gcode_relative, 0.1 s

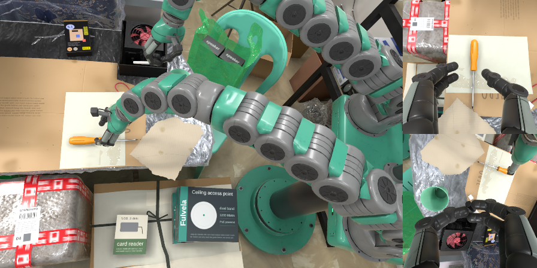R 830 -68 269, 13 22 -97, 78 58 23, 0, tips 0 -10 130, 12 10 132, -12 2 128. L 937 149 123, 47 18 -86, 34 -94 -1, 42, tips 0 30 145, 12 -29 146, -12 -29 146. Camera 703 454 948, -8 -44 -90, -95 -24 20

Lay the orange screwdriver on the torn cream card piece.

T1 G91 G1 X-0.6 Y-1.3 Z0.2 A0.0 B0.0 C0.0 S0.5
T2 G91 G1 X10.3 Y0.8 Z-11.7 A0.0 B0.0 C0.0 S45.3
